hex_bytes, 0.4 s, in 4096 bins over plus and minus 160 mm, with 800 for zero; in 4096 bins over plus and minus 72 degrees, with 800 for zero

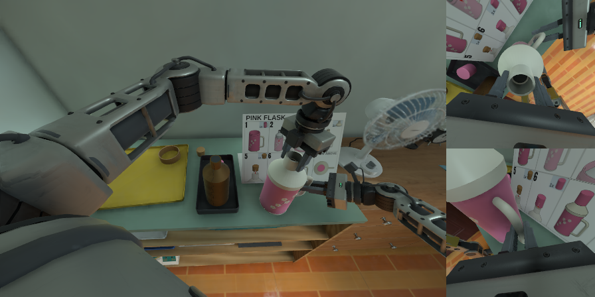R 294 467 304, -74 47 48, 54 0 84, 14. L 202 321 294, 0 100 0, 46 0 -89, 49. Base. Head 28 43. Camera 568, 0 68 73, 100 0 0

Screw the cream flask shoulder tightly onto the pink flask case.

800800800800800800FFF8047FE8038087FE8DEA76800800800800800
